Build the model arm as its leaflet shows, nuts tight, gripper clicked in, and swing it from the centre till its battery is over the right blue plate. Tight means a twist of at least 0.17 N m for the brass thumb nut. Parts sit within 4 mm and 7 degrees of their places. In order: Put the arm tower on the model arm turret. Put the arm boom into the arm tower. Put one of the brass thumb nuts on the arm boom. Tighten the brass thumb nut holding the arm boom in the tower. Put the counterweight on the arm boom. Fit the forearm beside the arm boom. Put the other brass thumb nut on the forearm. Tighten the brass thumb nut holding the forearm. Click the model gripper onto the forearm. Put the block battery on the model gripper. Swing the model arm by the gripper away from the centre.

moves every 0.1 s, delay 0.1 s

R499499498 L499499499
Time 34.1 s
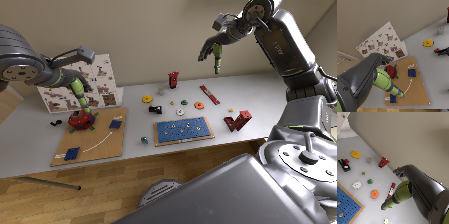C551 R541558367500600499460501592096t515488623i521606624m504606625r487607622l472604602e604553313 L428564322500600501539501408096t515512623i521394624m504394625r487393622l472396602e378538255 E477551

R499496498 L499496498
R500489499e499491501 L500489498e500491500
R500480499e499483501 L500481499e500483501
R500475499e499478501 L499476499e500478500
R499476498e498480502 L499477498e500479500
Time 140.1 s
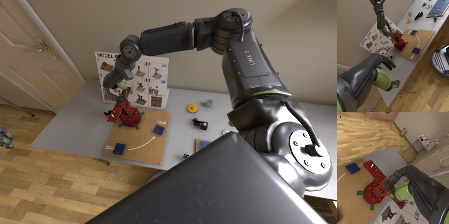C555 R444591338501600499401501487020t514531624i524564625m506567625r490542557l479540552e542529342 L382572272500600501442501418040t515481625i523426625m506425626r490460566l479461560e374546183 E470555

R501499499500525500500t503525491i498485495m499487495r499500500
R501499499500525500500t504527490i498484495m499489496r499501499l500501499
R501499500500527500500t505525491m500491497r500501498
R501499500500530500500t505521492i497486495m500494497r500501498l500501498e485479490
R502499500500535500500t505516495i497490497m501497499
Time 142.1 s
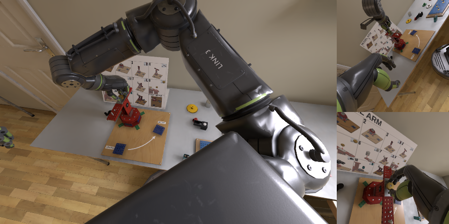C555 R445591339500600500556500583015t508533623i524562625m506564625r490541560l479540555e502518327 L382572273500600501442501418040t515481625i523426625m506425626r490460566l479461560e374546183 E470555

R500501500499499501500t498499500i500501500m500501500r500502497
R501500500499497501500t499497500i500503500m500503500r500500498l500500498
R502499500500492500500t499494500i500505500m500505500r500500498
R501498500500473500500
R501497500500453500500i501505500m500502500l500501499
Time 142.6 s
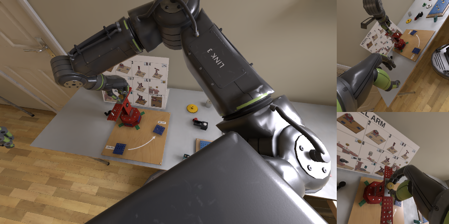C555 R445591339500600500546500589020t507531623i524565624m506567625r490542557l478541552e504518327 L382572273500600501442501418040t515481625i523426625m506425626r490460566l479461560e375546183 E470555

R502498499500444500500e541490516
R503498499500443500500t500499500i500500501r500500501
R502498499500443501500t502499500r500499502l500500501e549502517
R501499499500445501500t505498501i499500500m500501500l501498503
R501498499500451501500t506498501i499501500r500499505l501497504e539509511
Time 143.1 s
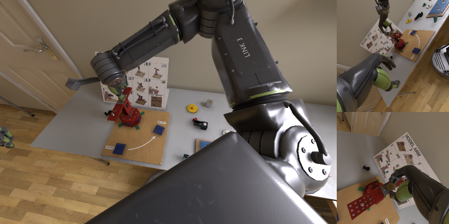C555 R445590339500600499447501585026t508527623i524568626m506568625r490542558l478541552e526515336 L382572272500600501442501418040t515481625i523426625m506425626r490460566l479461560e374546183 E470555

R501498500500458501500t505498501l501499505e528504505
R500498500500461501500
R500499500500464501500t502499500r500500502l500500503
R501499500500467500500r500500502
R502499501500467500500
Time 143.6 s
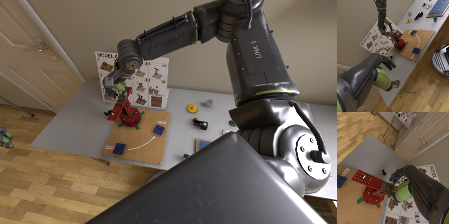C555 R444590338500600500403500524029t514525624i523569625m506569625r490541563l478539558e541519340 L382572272500600501442501418040t515481625i523426625m506425626r490460566l479461560e374546183 E470555

R502499501500466501500r500500502l500500501
R502500500500464500500
R502502500500461500500
R501502499500470501500
R501501499500486501500r500499501
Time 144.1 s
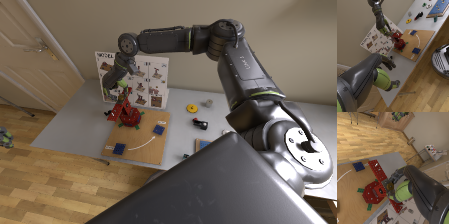C555 R444591338500600499409500460029t515524624i523569625m506569625r490541565l478539559e540535343 L382572272500600501442501418040t515481625i523426625m506425626r490460566l479461560e374545183 E470555

hold
R502499499
hold
hold
hold
R502499500
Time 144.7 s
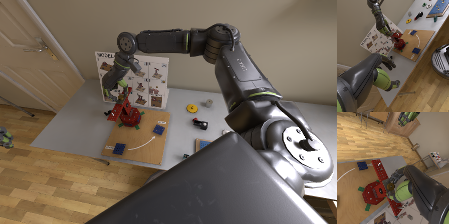C555 R444591338500600499411499454029t515524624i523569625m506569625r490540566l478539559e539538344 L382572272500600501442501418040t515481625i523426625m506425626r490460566l479461560e374546183 E470555

R502499500
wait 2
Rt500504500i500495500m500496500
R501500500
Rt500504500i500495500m500496500
Rt500504500i500495500m500496500
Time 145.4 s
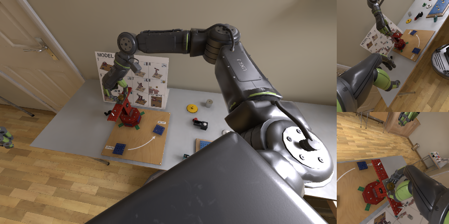C555 R444591338500600499411500454023t515528624i523565625m506566625r490540566l478539559e539538344 L382572272500600501442501418040t515481625i523426625m506425626r490460566l479461560e374545183 E470555

Ri500495500m500496500
Rt500499500i500499499m500496500
Ri500500499m500495500
R502499499500501500500m500495500
R502499499500503500500t501507499i500497500m500498499
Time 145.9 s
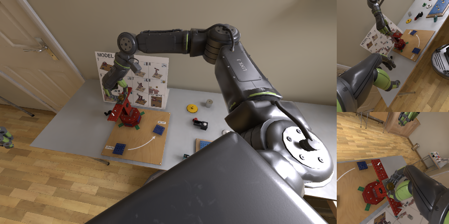C555 R444591338500600499411500454020t514527624i524563625m506560625r490540566l478539559e539538344 L382572272500600501442501418040t515481625i523426625m506425626r490460566l479461560e374545183 E470555

R502499500500506500500t502519495i499492498m500494497r500500498l501500498
R502500500500511500500t503523493i498490497m499492496r500500497
R502499500500515500500t503525491i498488495m499489494l501501497
R502499499500518500500t504527489i498486495m499487493r500500497e505484498
R501499499500519500500t505529488i498485494m499486493r500500497l501500498
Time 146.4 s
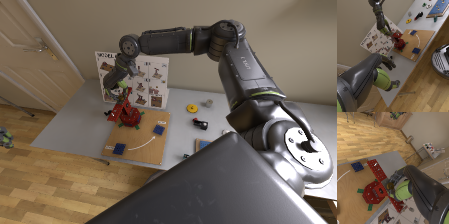C555 R445591338500600499404500472015t514530624i524561625m506560625r491540563l479540557e541536343 L382572272500600501442501418040t515481625i523426625m506425626r490460566l479461560e374546183 E470555

R501499499500519500500r500500497l500500498
R502499500500518500500r500500497l500500498
R502499500500516500500t505527489i496484494m501489495r500500497l500500498
R501499500500514500500e497484496
R501499499500508500500i495483493r499501498l500501498
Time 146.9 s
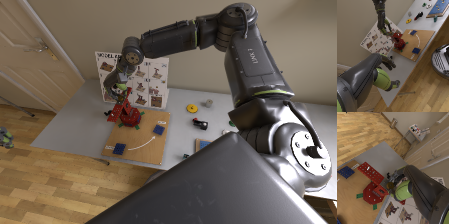C555 R445591339500600499400500504012t513532623i525562625m506557624r491540559l479540553e543527342 L382572272500600501442501418040t515481625i523426625m506425626r490460566l479461560e374546183 E470555

R501499499500503500500
Rt506529488i496482493
Rt507533485i497479492m499488494r500501499l500501499
Rt508537481i496477490m499486492
Rt508535483m499487493r500501499l500501499
R501499499500503500500t507528488i497481492m499491495r500501499
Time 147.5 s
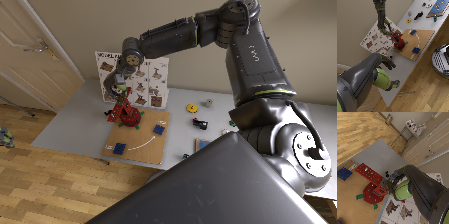C555 R444591339500600499400500509012t513533623i524562625m506556624r490541557l478542551e542524341 L382572272500600501442501418040t515481625i523426625m506425626r490460566l479461560e374546183 E470555

R501499499500509500500t506531486i500479491
R501499499500512500500t505535483i499477490m499491495r500502499
R501499498500512500500t506538480i496475489m500490495
R501499499501509500500m500490495
R501499500501505500500i499474489
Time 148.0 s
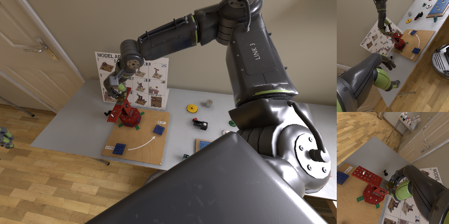C555 R444591339500600499403501524011t514533623i521563625m505554622r490543556l478542551e541521340 L382572272500600501442501418040t515481625i523426625m506425626r490460566l479461560e374546183 E470555

hold
hold
hold
R502499499500506500500
R501499499500512500500e495493497
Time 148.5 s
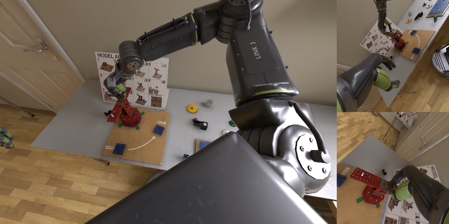C555 R444591339500600499404500528010t513533623i516563625m506554623r490543555l478542551e541520340 L382572272500600501442501418040t515481625i523426625m506425626r490460566l479461560e374546183 E470555

R501499499500513500500
R502499499500511500500
R502499499500507500500
hold
hold
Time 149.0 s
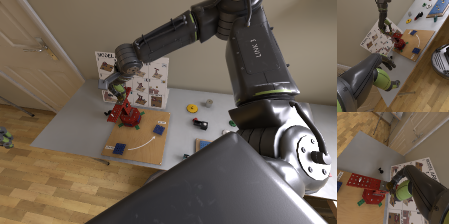C555 R444591339500600500411500545010t510533623i517561625m506556623r490543555l478542551e539517339 L382572272500600501442501418040t515481625i523426625m506425626r490460566l479461560e374546183 E470555

R501500499499504500500
R501500500499508500500
R502500499500508500500i503476489m499488494
R502500499500507500500e494495498
hold
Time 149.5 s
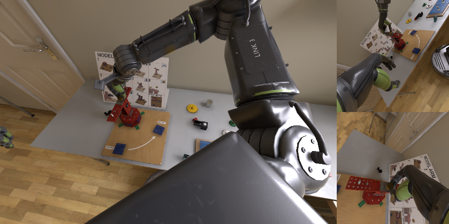C555 R444591339499600500415499552010t508533623i518561625m506556623r490543555l478542551e538517338 L382572272500600501442501418040t515481625i523426625m506425626r490460566l479461560e374546183 E470555

R502499499500502499500
Rt518536482i500478490
hold
R502499499500501500500t521534482i498481490
R501498498500503500500t515532483i491481493m500485493
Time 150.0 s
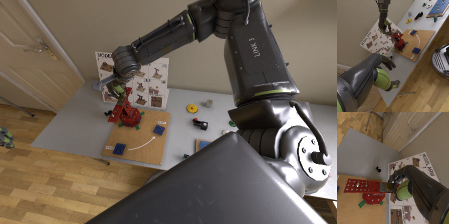C555 R445592339500600500417500556000t504542620i528557624m505552621r490543555l478542551e537516338 L382572272500600501442501418040t515481625i523426625m506425626r490460566l479461560e374546183 E470555

R500498497500506500500
R500498497500507500500
R501501496499506500500i501480491m499482490
R502500496499504500500t513525486m499480488
Ri501482491m499479488
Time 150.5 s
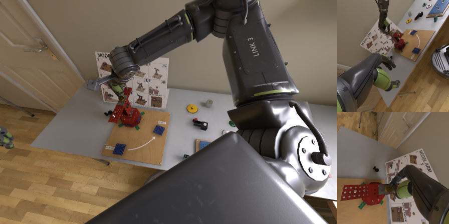C555 R444591339499600500423500564000t507550617i518552624m506555625r490543555l478542551e535516337 L382572272500600501442501418040t515481625i523426625m506425626r490460566l479461560e375545182 E470555

Rm498477487
Rt510524486i497483492
Rt510522487i498483492
R505500496t508512494i499492496m499485491r500499502l500499501
R506500498t506488504i502508500m500501497r500498506l501498505
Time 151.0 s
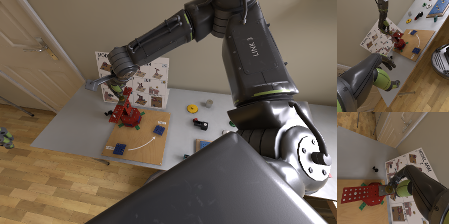C555 R444591339499600499424500565000t509553618i521551624m506557626r490543556l478542551e535515337 L383572272500600501442501418040t515481625i523426625m506425626r490460566l479461560e375545182 E470555

R507500499t504471507i502517502m501513499r500499506l501497506
R507500500t504467507i502517501m502513499r500498508l501498506
Rt505463507i501514501
R502500496t508467504i501506500
Rt507482501l500500501
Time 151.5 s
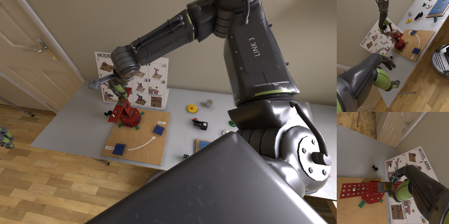C555 R446591340500600499424501565034t513522624i523570625m506571625r490540565l479539558e536516337 L382572272500600501442501418040t515481625i523426625m506425626r490460566l479461560e374545183 E470555

R499496500t501502500l500500501
R499497499t498509500
R499498498t498510500
R500499497
R500499497
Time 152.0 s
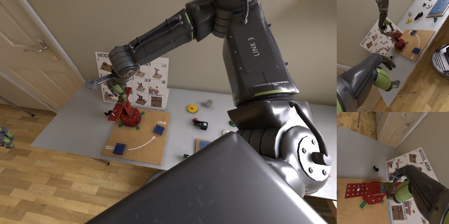C555 R445591339500600499424500565035t515521625i524571625m506571625r490540566l479539559e535515338 L382572272500600501442501418040t515481625i523426625m506425626r490460566l479461560e374546183 E470555

hold
hold
hold
R503500500t500503499i500498500m500499500
R503501500501499500500t500512498i499494499m500495499r500501498l500501499
R502500499501497500500t500504499i499498500m500498500r499500500l500501500
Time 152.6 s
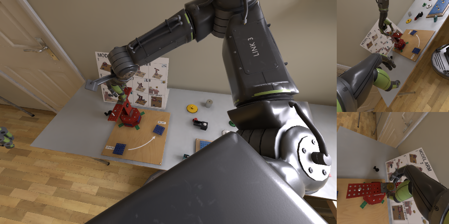C555 R445591339500600499424500565031t516524624i524570625m506571625r490540566l479539559e535516338 L382572272500600501442501418040t515481625i523426625m506425626r490460566l479461560e374546183 E470555

R501498499500493500500t501512498i499494499m500494499r500500498l500500498
R501497500500482500500t499495501i500502501m500501501r500500501l500499501e509500501
R502498500500471500500t499494501e512500501
R502497500500467500500t499491501m500503501
R501498500500467500500t500496501
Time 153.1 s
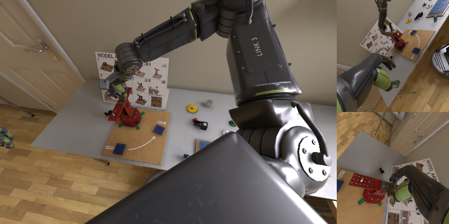C555 R445591339501600500407501537028t515526624i523569626m506569625r490540566l478539559e539516338 L382572272500600501442501418040t515481625i523426625m506425626r490460566l479461560e374546183 E470555

R500498500500468501500t500499500e510535512
R501500500500467501500t500501500e507545513
R503503500500466500500
R502502499500475501500
hold
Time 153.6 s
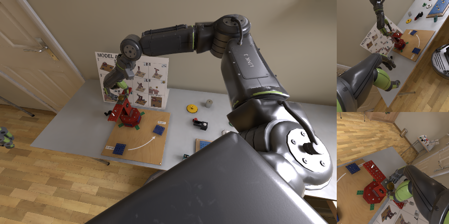C555 R445591338500600499403500477030t515524624i523569626m506569625r490540566l478539560e542532343 L382572272500600501442501418040t515481625i523426625m506425626r490460566l479461560e374546183 E470555

hold
hold
R502499500t500504500i500495500m500496500
R502500501501500499500t500505500i500494500m500495500
Rt500505500i500493500m500495500
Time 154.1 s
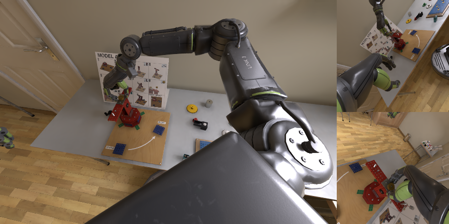C555 R445591338500600499404500473026t515526624i523567626m506567625r490540566l478539560e542535343 L382572272500600501442501418040t515481625i523426625m506425626r490460566l479461560e374546183 E470555

Rt500504500i500493500m500495500
Rt500504500i500498499m500495500
R502499499t500499500m500497500
Rt501517495i499490497m500493497r500500499l501501499
R502499500500501500500t503532487i498482494m499486493r500500497l501500497
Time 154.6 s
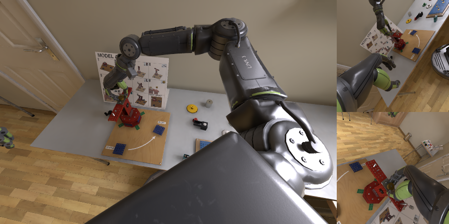C555 R445591338501600500404501473019t515528625i524562625m506562626r490540566l478539560e542535343 L382572272500600501442501418040t515481625i523426625m506425626r490460566l479461560e374546183 E470555

R502499500500503500500t503532486l501500497
R501499499500505501500t503532487i496483494m499485493r500500497l501500497
R501498499500509501500t503532486i495482493m500484492r500500497l501501497
R502498499500512500500t505535483i495479491m500482491
R502499500500514500500t505530487i497482493m500486493r500500497l500500498
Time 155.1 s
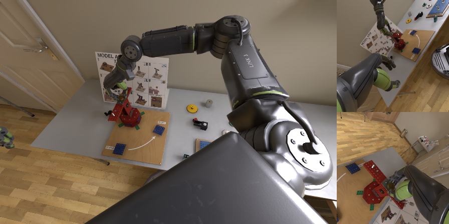C555 R445591338500600499401500484014t514531624i524560626m505561625r490540561l479540555e543533343 L382572272500600501442501418040t515481625i523426625m506425626r490460566l479461560e374546183 E470555

R501499500500515500500l500500498e499483496
R501499500500516500500m501485493r500501497l500500498
R501499500500515500500t507529488l500501498
R501499500500513500500t509533485i495481492m500483492
R502499500500511500500t511537482i495480491m499481490r499501499l500501499
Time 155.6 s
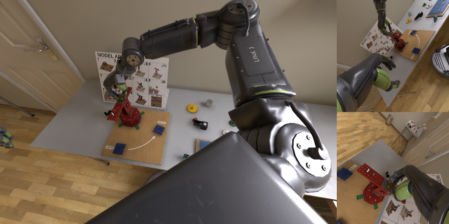C555 R445591339500600499401500511013t511532624i525558625m506562625r491541558l479540552e543525341 L382572272500600501442501418040t515481625i523426625m506425626r490460566l479461560e374546183 E470555

R502499500500507500500t512541478i494478489m499479488r499501499l500501499
hold
Rt511537481i491480490m499481490r500501499
Rt509531486i490483492m496485493l500501499
Rt510529487i489484493r500501499
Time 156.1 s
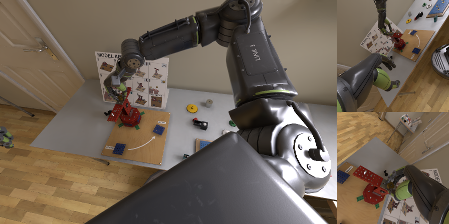C555 R445591339500600499402500520009t513534623i531556625m503559624r490542556l478541551e542523341 L382572272500600501442501418040t515481625i523426625m506425626r490460566l479461560e374546183 E470555

Rt510528487i489479490m503490495
R501499499t508531485m501489494
Rt506535481i494467484m500489494l500500501
R502499497t506537480i493466484m500488494
hold
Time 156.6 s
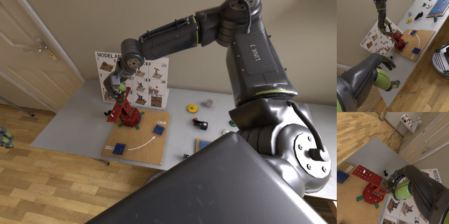C555 R445591339500600499402500519011t518534623i525565627m505556623r490543556l478542551e542523340 L382572272500600501442501418040t515481625i523426625m506425626r490460566l479461560e374545183 E470555

Rm500489494
hold
R502499498500502500500
R502498498500505500500
R501498498500507500500
R501498498500508500500
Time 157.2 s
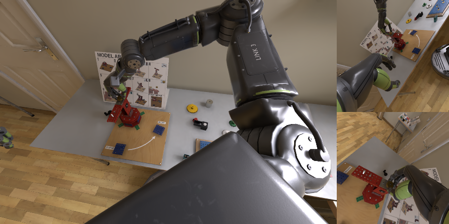C555 R445591338500600500403500523011t517534623i525564627m505556623r490543556l478542551e542522340 L382572272500600501442501418040t515481625i523426625m506425626r490460566l479461560e374545183 E470555

R501499498500506500500
hold
hold
R502499498499504500500
R502498498499507500500i493466483m500488494
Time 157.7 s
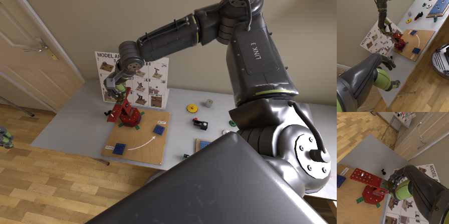C555 R445591339500600500405500530011t515534623i526564627m505557623r490543556l478542551e541521340 L382572272500600501442501418040t515481625i523426625m506425626r490460566l479461560e374545183 E470555

R502499499500508500500
R501499499500507500500
hold
hold
hold
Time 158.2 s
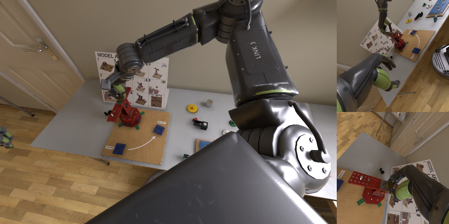C555 R445591339499600500408499540011t513534623i525563627m505557623r490543556l478542551e540520340 L382572272500600501442501418040t515481625i523426625m506425626r490460566l479461560e374546183 E470555

R502499499499500499500t506521492i496483493m500494497
R502498498499498499500t500501500i500499500m500499500e498497499
R501498499499497499500t500498500i500502500m500502500e498497499
R501498499500498500500t500496500i500504500m500505501
R501497499500498500500t501490500i500509499m500512501r500499502l500499501
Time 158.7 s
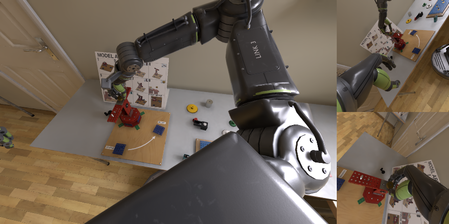C555 R445591338501600499407501538014t513532624i525565627m505558624r490543556l478542551e540519339 L382572272500600501442501418040t515481625i523426625m506425626r490460566l479461560e374546183 E470555

Rt501489500i499510498m501517501r500497503l501498504
Ri499506499r500498506l501499503
R502499500t501497501i499501500m501504501r500499504l501498505
Ri500498500m500498500l500500503
Ri500498500m500497500r500500502l500500503
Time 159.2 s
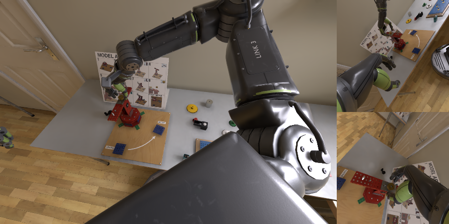C555 R445590338501600499407501536039t514521624i524575625m506575625r490540561l478540555e540519339 L382572272500600501442501418040t515481625i523426625m506425626r490460566l479461560e374546183 E470555

R502497500t501494500i500505500m500505500r500500502l500500502
R503485500t501487500i500512500m500513500r500500502
R508473501r500500502
R527476505t500493500r500500502l501500501
R547489510r500500502e547499497
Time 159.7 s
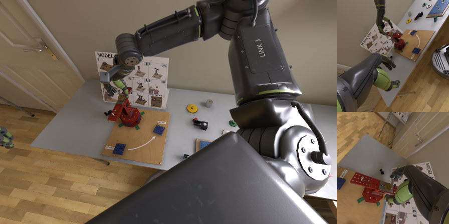C555 R446584339501600499407501536058t515510625i524583626m506584625r490540564l478540558e543517339 L382572272500600501442501418040t515481625i523426625m506425626r490460566l479461560e374546183 E470555

R558503514500501500500l501499501e555506495
R560512514e556515493
R560517514500501500500e557520489
R559518513
R559517513
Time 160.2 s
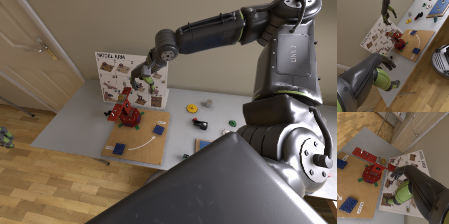C555 R475587345500600499407500538062t515508625i524585625m506586625r490540566l479539560e572522335 L382572272500600501442501418040t515481625i523426625m506425626r490460566l479461560e374546183 E470555

R559517514500501499500
R559517514
R559517513500501500500
R560518513
R560518514501501499500
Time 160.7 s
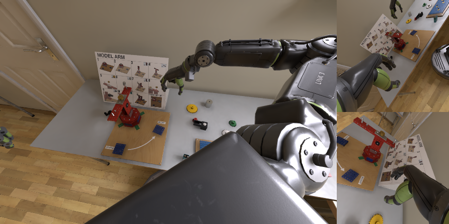C555 R507596353499600499408500539062t515508625i524585625m506586625r490540566l479539560e600539320 L382572272500600501442501418040t515481625i523426625m506425626r490460566l479461560e374546183 E470555

R559517514
R559516513
R559517514500501499500
R558517514
R557518514e509514477
